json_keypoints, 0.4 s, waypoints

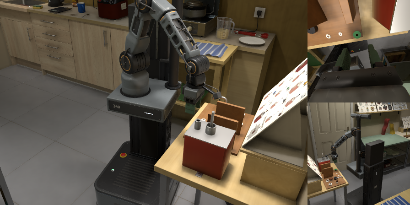R 236 340 157, 1 0 -100, 99 -16 0, 48. Base. Camera 1191 515 748, -81 -29 -51, -35 94 1
{"arm": {"points": [235.7, 340.0, 277.2, 202.6, 345.7, 157.0, 270.1, 334.9, 157.4]}, "base": [0.0, 0.0, 0.000]}

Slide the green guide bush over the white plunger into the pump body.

{"arm": {"points": [229.4, 337.6, 166.9, 195.9, 343.0, 46.9, 263.4, 332.2, 47.0]}}
